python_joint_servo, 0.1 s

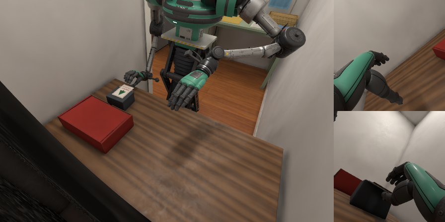R joints -28 12 -13 71 14 74 -5, 298 -208 80, 97 8 -22, 22 2 97, 29, tips 15 25 125, 21 69 125, 4 69 125, -12 70 122, -28 72 109. L joints 11 66 -32 126 9 -44 60, 480 222 276, 43 -6 -90, -89 14 -43, 96, tips 15 12 123, 21 -106 124, 4 -106 126, -13 -107 122, -28 -104 102. Torso joints 431. Base. Camera 912 417 694, -62 -36 -70, -53 85 4
right.servo_j([-0.494, 0.216, -0.225, 1.238, 0.237, 1.289, -0.087])
right.gripper.move(0.029)
right.move_thumb(0.015, 0.025, 0.125)
right.move_index(0.021, 0.069, 0.125)
right.move_middle(0.004, 0.069, 0.125)
right.move_ring(-0.012, 0.070, 0.122)
right.move_little(-0.028, 0.072, 0.109)
left.servo_j([0.190, 1.152, -0.565, 2.206, 0.151, -0.767, 1.047])
left.gripper.move(0.096)
left.move_thumb(0.015, 0.012, 0.123)
left.move_index(0.021, -0.106, 0.124)
left.move_middle(0.004, -0.106, 0.126)
left.move_ring(-0.013, -0.107, 0.122)
left.move_little(-0.028, -0.104, 0.102)
torso.move(0.431)
base.move(0.000, 0.000, 0.000)

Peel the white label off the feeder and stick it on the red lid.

right.servo_j([-0.443, 0.204, -0.230, 1.177, 0.228, 1.330, -0.084])
right.move_index(0.021, 0.068, 0.125)
left.move_index(0.022, -0.107, 0.124)
left.move_middle(0.004, -0.106, 0.125)
